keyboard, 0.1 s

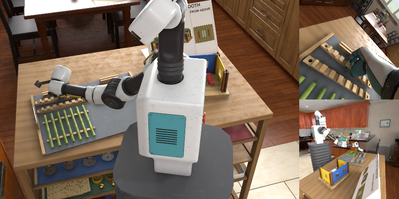R -457 1046 1287, 0 100 0, -45 0 89, 15, tips 16 33 124, 21 64 125, 4 61 125, -13 59 122, -27 59 110. Base. Camera 1076, -1 64 77, 100 2 0

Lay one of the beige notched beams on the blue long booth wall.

> r7 x14
